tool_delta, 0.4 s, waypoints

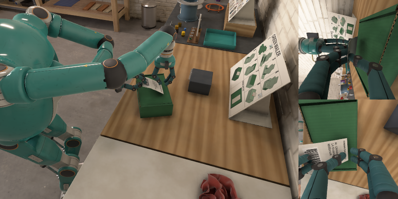R 74 613 754, 0 100 0, 99 0 13, 9, tips 0 -14 146, 12 13 147, -12 13 147. L -18 603 740, 98 18 13, -18 98 -2, 0, tips 0 7 142, 12 -6 144, -12 -6 144. Base. Camera 742, 1 70 72, 100 -1 0

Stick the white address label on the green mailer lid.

R500500500500500501499t500500500i500500500m500500500 L500498515500500500500t500494497i500506497m500507497 B500500500
